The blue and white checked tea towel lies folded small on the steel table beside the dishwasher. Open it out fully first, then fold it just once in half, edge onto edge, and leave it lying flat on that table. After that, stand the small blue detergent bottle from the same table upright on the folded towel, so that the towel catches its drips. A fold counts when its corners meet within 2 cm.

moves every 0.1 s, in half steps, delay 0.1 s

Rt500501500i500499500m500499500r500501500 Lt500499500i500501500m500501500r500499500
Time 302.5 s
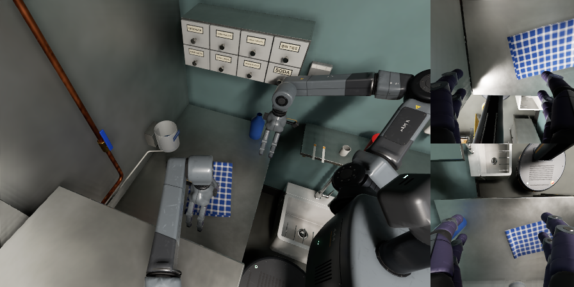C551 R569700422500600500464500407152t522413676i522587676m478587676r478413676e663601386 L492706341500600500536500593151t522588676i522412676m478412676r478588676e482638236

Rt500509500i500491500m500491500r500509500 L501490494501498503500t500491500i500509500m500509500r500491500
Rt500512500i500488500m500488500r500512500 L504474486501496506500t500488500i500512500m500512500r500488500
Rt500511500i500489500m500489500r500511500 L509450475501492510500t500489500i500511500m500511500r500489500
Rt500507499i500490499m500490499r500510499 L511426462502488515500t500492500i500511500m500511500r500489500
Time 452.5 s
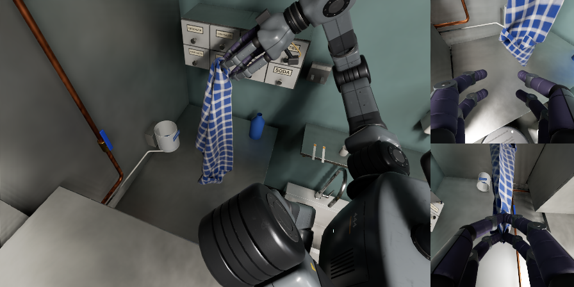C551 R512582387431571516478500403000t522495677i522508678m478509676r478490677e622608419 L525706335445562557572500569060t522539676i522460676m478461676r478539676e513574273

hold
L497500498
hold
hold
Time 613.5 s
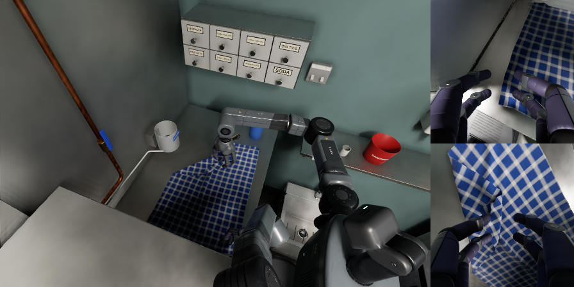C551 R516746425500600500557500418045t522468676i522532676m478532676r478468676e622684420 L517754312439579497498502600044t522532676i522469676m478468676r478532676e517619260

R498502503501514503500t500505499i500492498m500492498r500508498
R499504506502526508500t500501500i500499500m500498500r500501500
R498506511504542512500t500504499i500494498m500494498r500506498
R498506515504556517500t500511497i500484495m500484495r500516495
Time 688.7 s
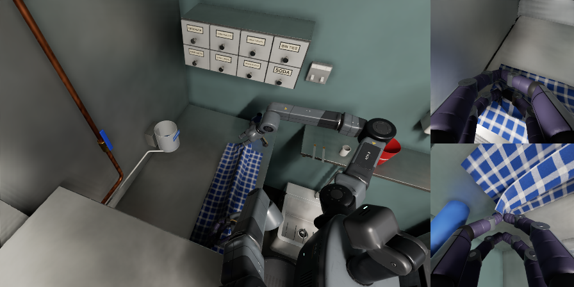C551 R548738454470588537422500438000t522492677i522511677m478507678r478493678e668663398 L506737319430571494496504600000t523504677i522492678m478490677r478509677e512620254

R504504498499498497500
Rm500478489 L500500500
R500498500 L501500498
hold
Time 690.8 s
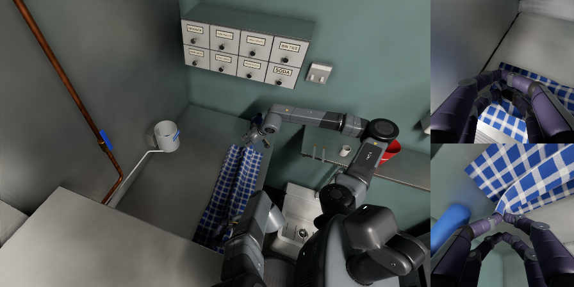C551 R549739454471588537422500437000t522492677i522511677m478507678r478493678e668663398 L507738319431572494496504600000t523504677i522492678m478490677r478509677e512621254

Le544468508
Le549468509
Le549468509
Le549470509
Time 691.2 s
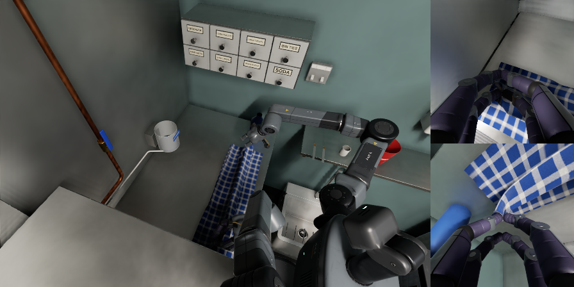C551 R549739454471588537422500437000t522492677i522511677m478507678r478493678e668663398 L507738319430572494496504600000t523504677i522492678m478490677r478509677e524613257

Le539478505
hold
hold
hold
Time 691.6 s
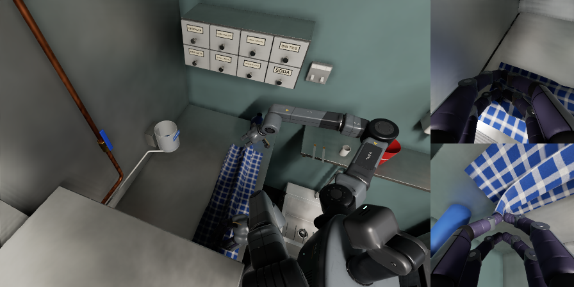C551 R549739454471588537422500437000t522492677i522511677m478507678r478493678e668663398 L507738319431572494496504600000t523504677i522492678m478490677r478509677e529610258

hold
R512512496 L509512496501502498500
R523526493 L521526492500502496500
R535536489 L532536489501500494500
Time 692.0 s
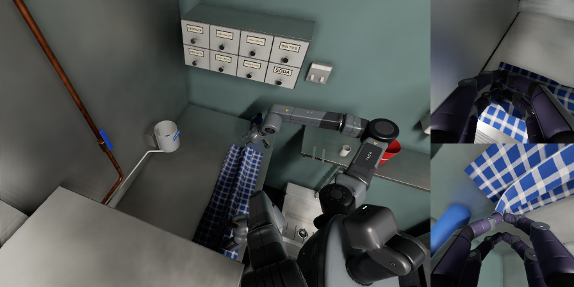C551 R551741453471588537422500437000t522492677i522511677m478507678r478493678e669662396 L508740318431573495497504600000t523504677i522492678m478490677r478509677e528611259

R543544487 L538544488504500493500
R542548486 L537550485502502492500
R538546488 L533548488502502492500
R531544491 L527544491502500492500
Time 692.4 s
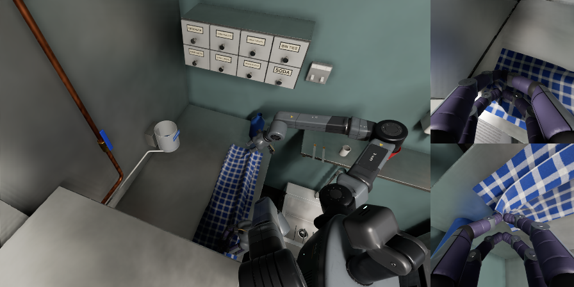C551 R559750451470588537422500437000t522492677i522511677m478507678r478493678e673660392 L515749316435576497498503600000t523504677i522492678m478490677r478509677e528614263

R525540494 L520542494500500493500e485526524
R517534496 L512536496e476530520
R508526495 L507528497e474528515
R502518497 L503520499501500498500e478522510
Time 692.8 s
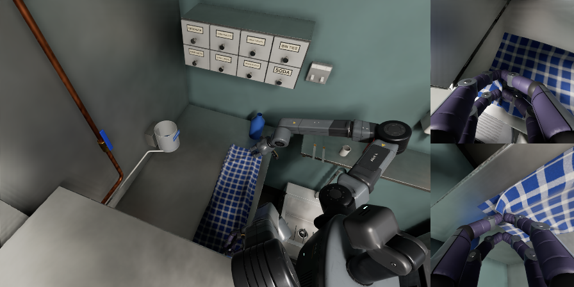C551 R564759450470588537422500437000t522492677i522511677m478507678r478493678e674658390 L520758315438578497498502600000t523504677i522492678m478490677r478509677e525619269

R501514498 L501512498e481518505
L500504500e488510500
Rt500515493i500478490m500477488r500523488
Rt500517492i500474488m500473486r500527486 L500502500
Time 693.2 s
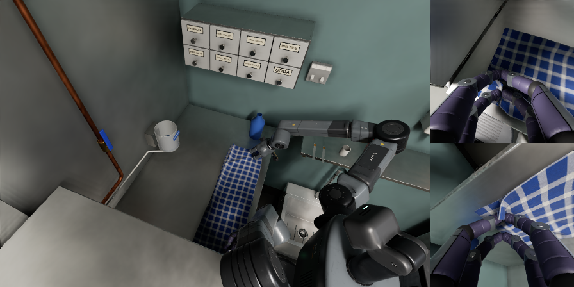C551 R564762449470588537422500437000t522492677i522511677m478507678r478493678e674658391 L521761315439579498498501600000t523504677i522492678m478490677r478509677e521623270

Rt500519490i500471485m500470483r500530483
Rt500522489i500468483m500467481r500533481
Rt500524487i500465480m500464478r500536478
Rt500526486i500462478m500461476r500539476
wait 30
R501502503t500523487i500464480m500465478r500536478 L501502498t500476485i500537477m500534480r500466480
R502502504t500508493i500482489m500484488r500517488 L499502497t500492493i500518488m500516490r500484490
R504504505t500487498i500507497m500511497r500489497 L499502494t500516499i500490496m500491498r500509498
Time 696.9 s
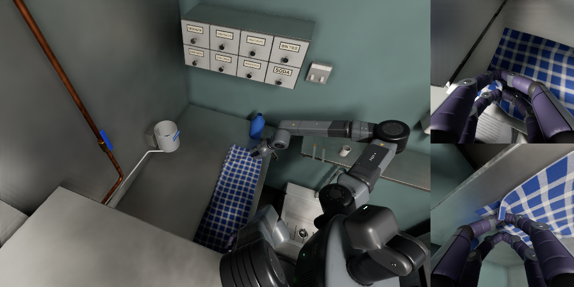C551 R565762449470588537422500437000t522492676i522511677m478506678r478494678e674659391 L521761315439579498498501600000t523505677i522492678m478490676r478509676e521623269

R504502505t500479500i500521500m500523499r500477499 L499502494t500521500i500477499m500478500r500522500
R504500505t500475501i500525501m500524501r500475501 L499500494t500518501i500475501m500475501r500525501
R504498505t500484501 L499500494t500515500m500479501r500520501
R505500503i500512500 L499500494i500493500m500486500r500513500
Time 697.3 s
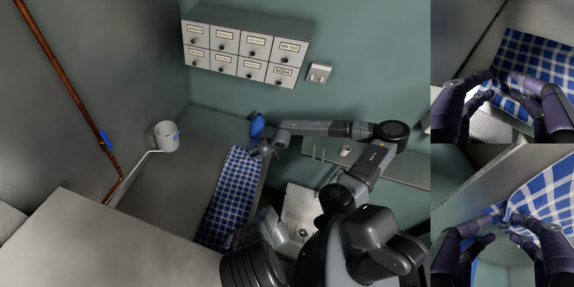C551 R566762451471588537422500437040t522469676i522529675m478527676r478473676e674658390 L521761314439579498498502600034t522525676i522472676m478471675r478528675e521623269

R502500504t500500501i500507501 L497500493r500508500
R502500504t500502500 Lm500496501r500505501
R502500504i500502501 L499500494m500503501
R505502503i500500501 L499500494m500506500r500500501
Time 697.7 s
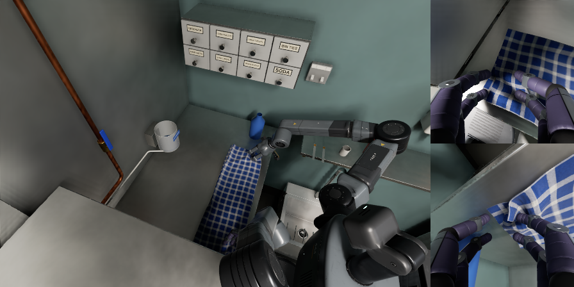C551 R566762452471588537422500437051t522468676i522537676m478532676r478468676e674658390 L520761312439579498498501600045t522532676i522468676m478462676r478538676e520622268

R505502503i500498500 L499502494m500506500r500498500
R504502505i500497500 L499502494r500497500
R502502504i500496500 L499502494m500502500r500496500
R503502502i500496500 L499502494r500496500
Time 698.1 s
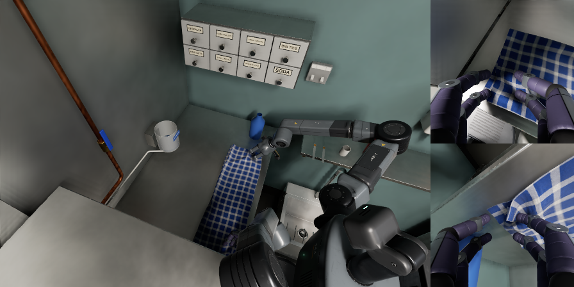C551 R567762452470588537422500437049t522468676i522536676m478532676r478468676e674658390 L520761311439579498498501600045t522532676i522468676m478467676r478537676e520622268

R505502503i500496500 L499502494r500495500
R504502505i500496500 L499502494
R504500505 L499500494r500496500
R505492503i500497500 L499494494
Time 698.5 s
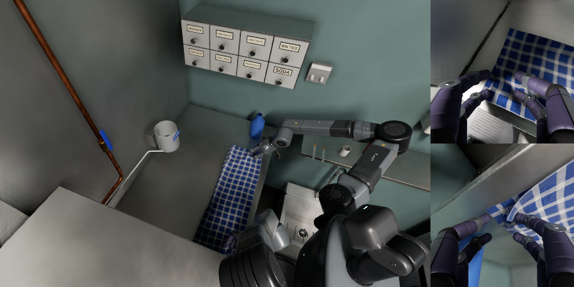C551 R568762453470588536422500437046t522468676i522533676m478532676r478468676e675658389 L520761310439579498498501600045t522532676i522468676m478468676r478533676e520622267

R503480502 L499484497r500497500
R504464498i500499500e512500484 L500472500r500499500
R503454495i500501500 L499464502r500501500
R500454496 L499466502
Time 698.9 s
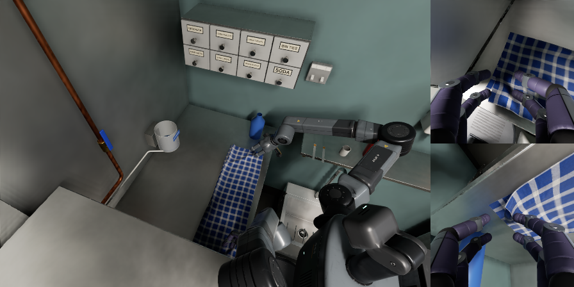C551 R569756453471588537422500437044t522468676i522531676m478532676r478468676e676657387 L520757310439579498498502600045t522532676i522468676m478468676r478530676e520620264

R501464498 L499474502
R500480500 L499486502
R500494500 L499494502
hold
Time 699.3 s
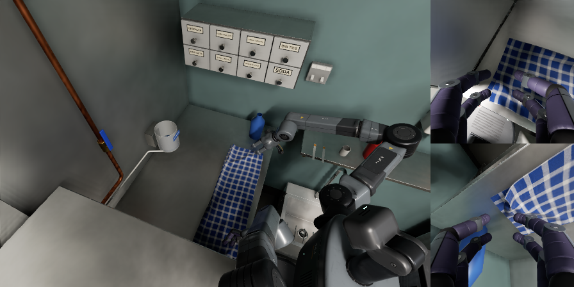C551 R569750453471588537422500437045t522468676i522532676m478532676r478468676e678656384 L520752310439579498498502600045t522532676i522468676m478468676r478532676e520617259

hold
L500502500t500504500i500495500m500496500r500505500
R499500497500496500500 L501502503500502500500t500513500i500487500m500487500r500513500
R499502497498494499500 L504502505500504500500t500520500i500479500m500480500r500521500
R500502496498492499500 L506500506500506500500t500524500i500475500m500475500r500525500
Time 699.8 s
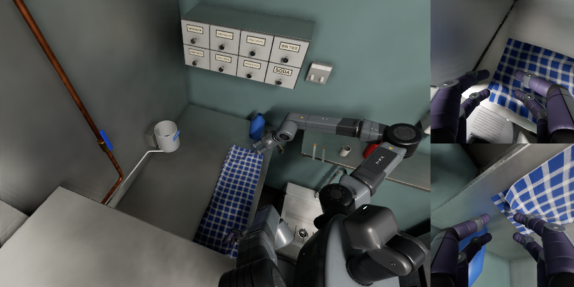C551 R569750452470588536423500436045t522468676i522532676m478532676r478468676e678656384 L520752311439579498499502600055t522537676i522463676m478463676r478536676e520617259

R499502494498490499500 L505500508500506500500t500523500i500475500m500475500r500525500
R499502494498488499500 L505502508502506501500
R499502494498490499500 L506502509502506501500
R500502496499490497500 L506502509500506500500
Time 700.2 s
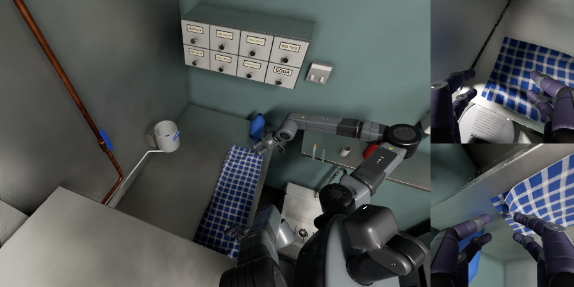C551 R569751451468589532429500430045t522468676i522532676m478532676r478468676e679657384 L521753313438579501504501600114t523567676i522433676m478433676r478566676e520617261

R501502494499490497500 L505502508501506498500
R500502493498490499500 L505502508501506498500
R499502494498488499500 L505500508500506500500
R499502494498488499500 L505500508500506500500
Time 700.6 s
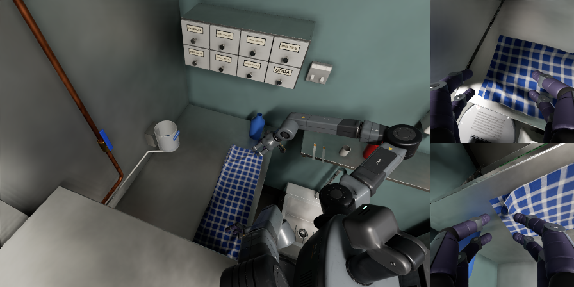C551 R569751450467590530434501425045t522468676i522532676m478532676r478468676e679657383 L522753315439579504508501600116t523568676i522432676m478432676r478568676e520618261

R500502496498490499500 L506502509500506500500
R500502496498490499500 L506502509500506500500
R499502494499490497500 L505502508502506501500
R499500494499490497500 L505502508502506501500
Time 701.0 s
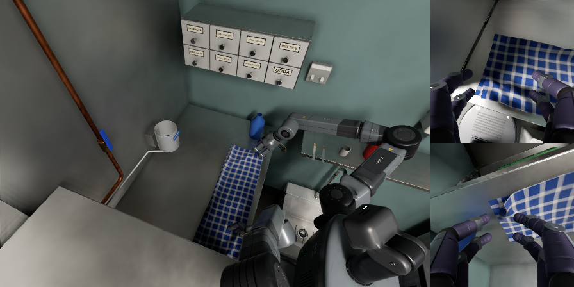C551 R569752449466591525441500419045t522468676i522532676m478532676r478468676e679658384 L523753317439579507513501599116t523568676i522432676m478432676r478568676e521618262

R500500493498490499500 L505502508500506500500
R501502494498490499500 L505500508501506498500
R500502496500490500500 L505500508501506498500
R499502494500490500500 L505502508500506500500
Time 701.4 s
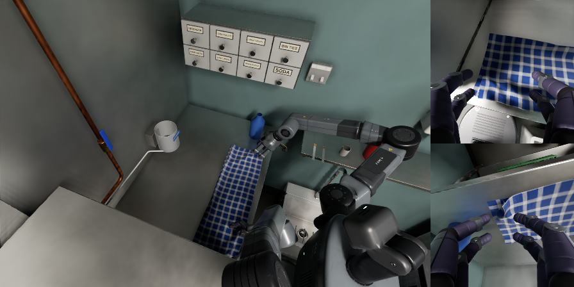C551 R569752448465591522447500415045t522468676i522532676m478532676r478468676e680659384 L524754319440579510517500599116t523568676i522432676m478432676r478568676e521618263

R499502494499490497500e500512504 L505502508500506500500
R499502494499490497500 L505502508500506500500
R499502494498490499500 L505502508502506501500
R501502494498488499500 L506502509502506501500
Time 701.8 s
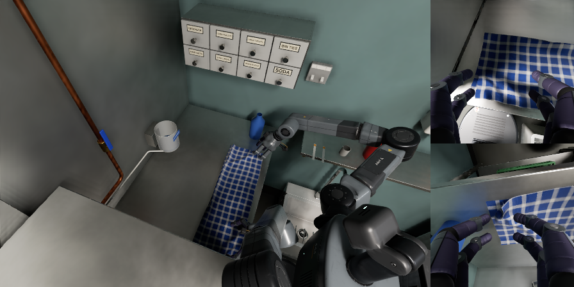C551 R569752447465592519454501411045t522468676i522532676m478532676r478468676e680661384 L525754321440579513522500598116t523568676i522432676m478432676r478568676e521618263

R499502494498488499500 L506500509500506500500
R499502494499490497500 L505500508500506500500
R499502494499490497500 L505502508501506498500
R499500494498490499500 L506502506501506498500
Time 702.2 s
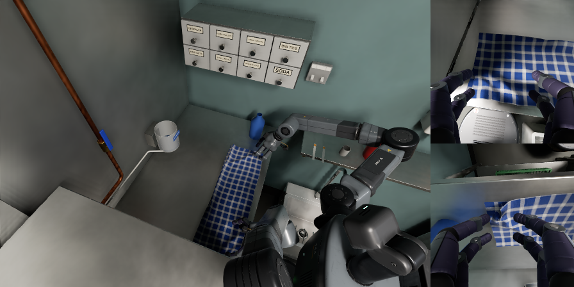C551 R569753445465592515462500407045t522468676i522532676m478532676r478468676e680662384 L527754323441579516527500596116t523568676i522432676m478432676r478568676e522618264

R499500497498494499500 L504500505500504500500
R501500498500496500500 L502500504500504500500
L502500501500502500500
hold
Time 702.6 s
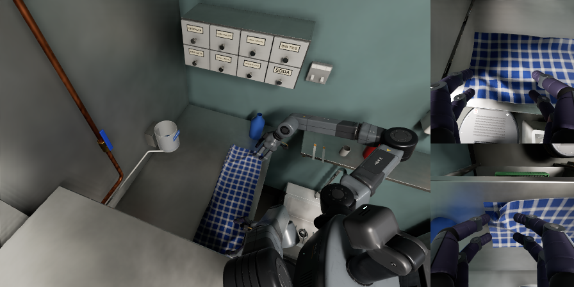C551 R569753444464593513467500406045t522468676i522532676m478532676r478468676e680662385 L528754324442579518530500595116t523568676i522432676m478432676r478568676e522618264

R498500499
L498500499
R500502500 L498502499
R498510499 L498506499
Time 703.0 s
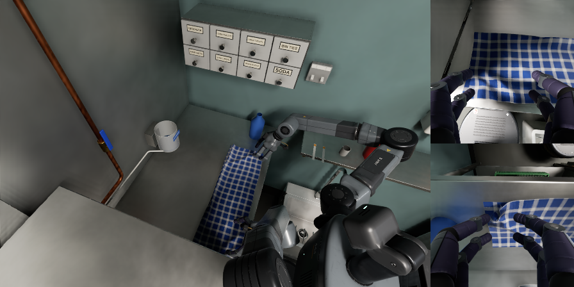C551 R568754444464593513467500406045t522468676i522532676m478532676r478468676e680662385 L527755324442579518530500596116t523568676i522432676m478432676r478568676e522618264

R496520495 L498510499
R494526494 L497512501e507502511
R492524490 L497512501
R492514483 L500510500
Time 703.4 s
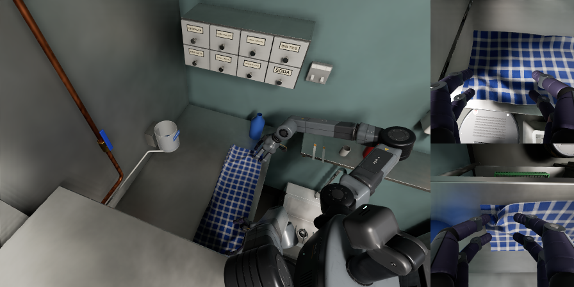C551 R567758443464593512467500406045t522468676i522532676m478532676r478468676e679663386 L527757324441579518530500596116t523568676i522432676m478432676r478568676e522619266

R490506478 L501510498
R490500478 L498510499
R490500478e500502500 L498510499
R493506484e499506502 L500510500
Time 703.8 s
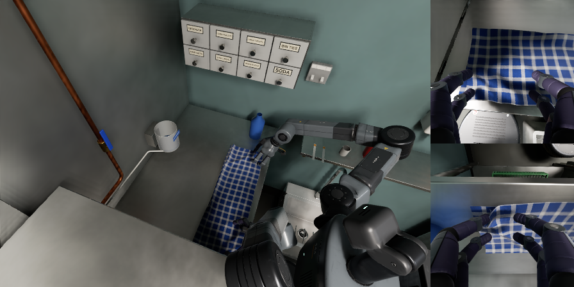C551 R565759438464593513467500406045t522468676i522532676m478532676r478468676e678662386 L527759324442579518530500596116t523568676i522432676m478432676r478568676e523620269

R495512490 L500510500
R498514492 L500508500
R499512494 L501508498
R499508497
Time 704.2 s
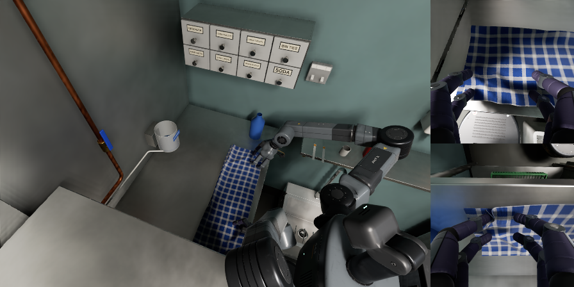C551 R564762437464593513467500406045t522468676i522532676m478532676r478468676e678662387 L527761324441579518530500596116t523568676i522432676m478432676r478568676e523621270

hold
R500502500
Ri500501500
Rt500496500i500506500m500505500r500496500 Lt500504500i500497500m500496500r500503500
R502502501t500486500i500516500m500513500r500488500 L498502499t500509500i500491500m500490500r500510500
R501502503t500474500i500527500m500520500r500480500 L498502496m500489499r500511499
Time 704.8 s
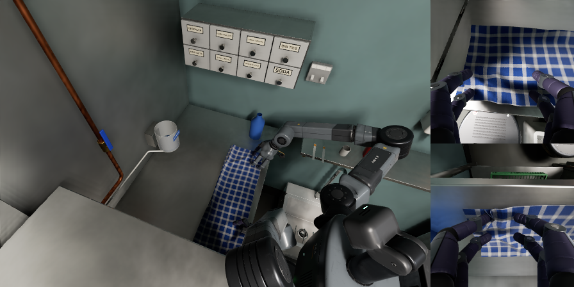C551 R564762436464593512467500406049t522466676i522533675m478534676r478466676e678662387 L527761324441579518530500596120t523570676i522430676m478431676r478569676e523622270

R501502506t500474499i500529499m500518500r500482500 L497502493m500490499r500510499
R501502506t500480498i500524498 L497502493m500493499r500506499
R501500506t500493499i500516498 L497502493m500495499
R501500506t500501501i500504500m500498500r500501500 L497502493m500497499
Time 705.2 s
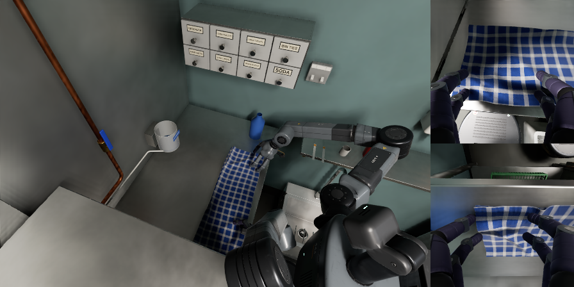C551 R565763438464593512467500406109t522436674i522564674m478554676r478446676e678662388 L527762323442579518530500596134t523577676i522423676m478421676r478580676e523621270

R504500505t500512501i500484501m500489499r500511499 Lm500498499r500500499
R504498505t500508501i500493502m500501500r500499500 L498500496m500499500r500499500
R503498507i500493501m500504500 Lm500499500
R501500506t500505500i500491500m500491499r500509499 L498496499m500501500r500498500
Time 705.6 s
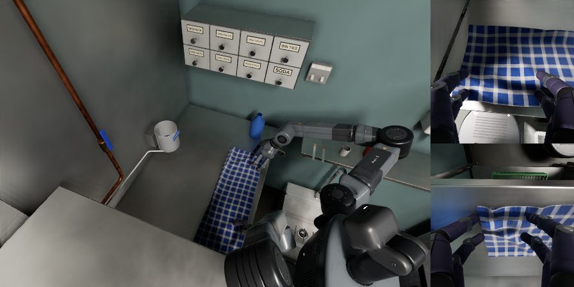C551 R566762439464593512467500406093t522446676i522557676m478550676r478450676e678662387 L526762322442579518530500596134t523577676i522423676m478420675r478580675e523621269

R501502506t500511499i500481499m500478497r500522497 L500490500m500502500r500497500
R501500506t500511499i500482499m500479497r500521497 L500484500m500502500
R504500505t500509500i500487500m500487499r500513499 L499480502m500502500
R504500505t500506500i500493500m500494500r500506500 L501480503
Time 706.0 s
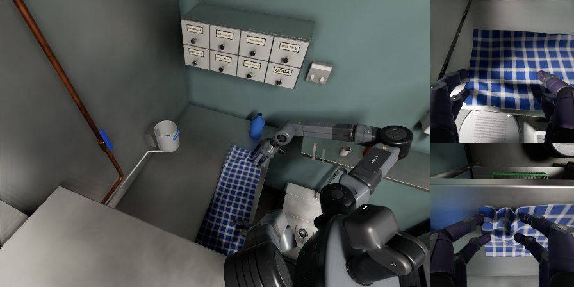C551 R566762440464593512467500406066t522456675i522541675m478532673r478468674e678663387 L526759322442579518530500596134t523577676i522423676m478422675r478577675e522620267

R502500504t500505500m500497501r500503501 L502482501
R502500504 L500482500
R501498506m500500501r500500501 L499482502r500500501
R503490507 L501482503
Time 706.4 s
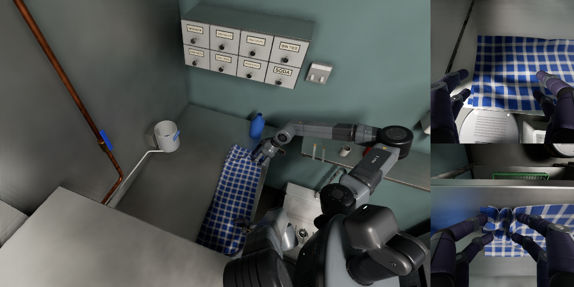C551 R567762441464593512467500406057t522462675i522537675m478528674r478472675e678663387 L526754323442579518530500595134t523577676i522423676m478423675r478577676e522618263

R502472504i500500501m500500501 L502480504
R502456501t500500501m500500501e507500488 L503482502
R501456498t500494501i500507501m500516501r500484501e510504487 L503484502
R500462500t500486501i500515500m500524501r500476501e505498491 L502488501
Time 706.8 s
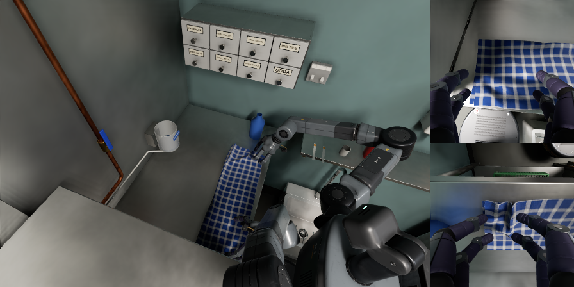C551 R567756442464593513467500406057t522462676i522538676m478529676r478471675e679662386 L527751323442579518530500595134t523577676i522423676m478423675r478577676e522616261

R500478500t500485500i500515500m500523500r500477500e499498497 L499492502
Rr500487500
Ri500505500 L500500500
hold
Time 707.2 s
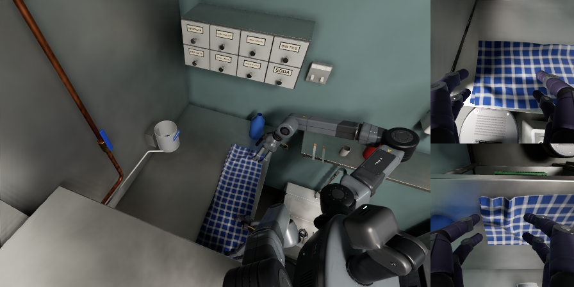C551 R567752442464593513467500406087t522446676i522553676m478553676r478447676e680662384 L527749324442579518530500596134t523577676i522423676m478423675r478577676e521616260

hold
hold
R500510496494500501500 L507512504506500499500
R501520491489500503500 L513524510509500496500
R500526488488500504500 L516530512509500496500
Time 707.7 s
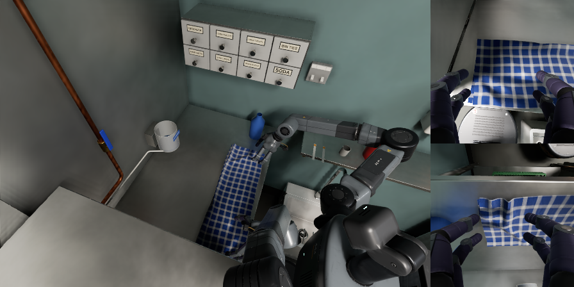C551 R567754441463593509467496406089t522446676i522554676m478554676r478446676e680663385 L528752325442579521529496595134t523577676i522423676m478423675r478577676e522617262

R503530488488500504500 L517532510509500496500e512512531
R502526492492500505500 L510528506507500497500e510510525
R502520497 L504522500
R501516498500500500500 L501518498
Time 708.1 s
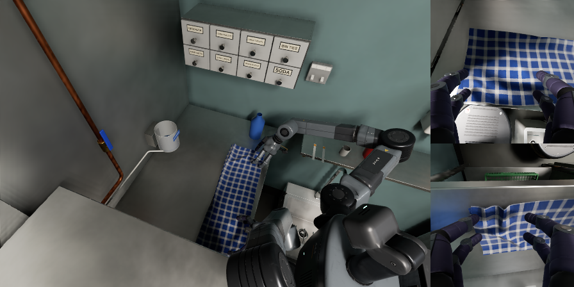C551 R568759439461592503467489406089t522446676i522554676m478554676r478446676e680665385 L531758327444579525529491595134t523577676i522423676m478423675r478577676e523619267

R498512499 L498514499
hold
R500502500 Lm500501501
L501502498
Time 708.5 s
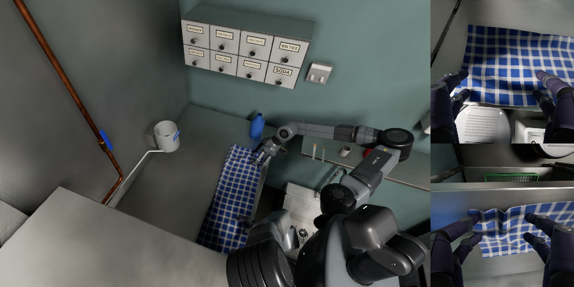C551 R567761439461592504467490406089t522446676i522554676m478554676r478446676e679665386 L531760326444579524529491595134t523577676i522423676m478423676r478577676e524620269

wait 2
L495502497
L493502493
L489502491
L486502489
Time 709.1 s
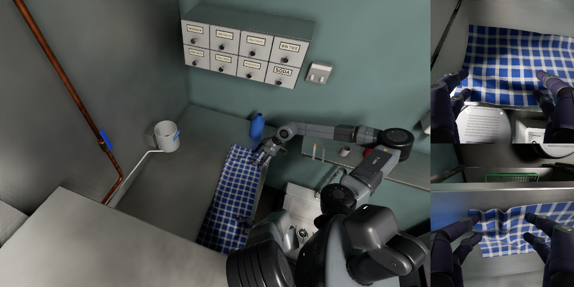C551 R567761439461592504467490406089t522446676i522554676m478554676r478446676e679665386 L530760326444579524529492595134t523577676i522423676m478424676r478577676e523620269

L486502489
L486500489
L486496492
L488490493
